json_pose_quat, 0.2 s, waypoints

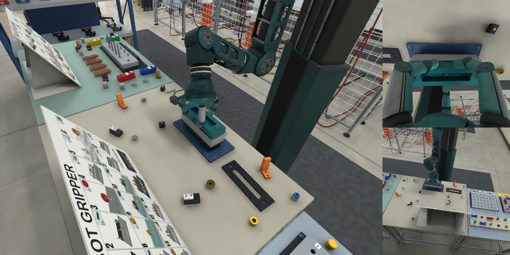R 316 138 96, -1 -5 -100, -2 -100 5, 54, tips 0 -27 147, 22 13 148, -46 27 152. Base. Camera 431 658 551, -13 -72 -68, -99 14 4
{"arm": {"position": [0.316, 0.138, 0.096], "rotation": [0.027, 1.000, -0.011, -0.005], "gripper": 0.054, "thumb": [0.000, -0.027, 0.147], "index": [0.022, 0.013, 0.148], "middle": [-0.046, 0.027, 0.152]}, "base": [0.000, 0.000, 0.000]}

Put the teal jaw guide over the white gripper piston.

{"arm": {"position": [0.317, 0.138, 0.096], "gripper": 0.039, "thumb": [0.000, -0.015, 0.142], "index": [0.001, 0.000, 0.136], "middle": [0.001, -0.001, 0.132]}}
